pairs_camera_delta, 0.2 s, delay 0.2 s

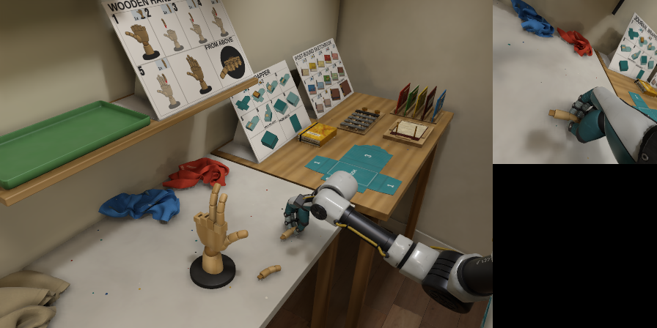R 137 184 1164, -13 87 47, -49 -47 73, 10, tips 16 37 122, 22 62 125, 3 63 124, -13 59 121, -28 61 109. Base. Camera 761, 0 -87 -50

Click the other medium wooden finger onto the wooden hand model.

position x=-9 y=-28 z=-16 rotation rx=+2.3 ry=-3.6 rz=-1.2 grip=-10 thumb thumb_x=+2 thumb_y=+22 thumb_z=-10 index index_x=-1 index_y=-16 index_z=-6 middle middle_x=+1 middle_y=-7 middle_z=-3 ring ring_x=+1 ring_y=-3 ring_z=-1 little little_x=+0 little_y=+0 little_z=+0 | base forward=+0 left=+0 turn_left=+0.0
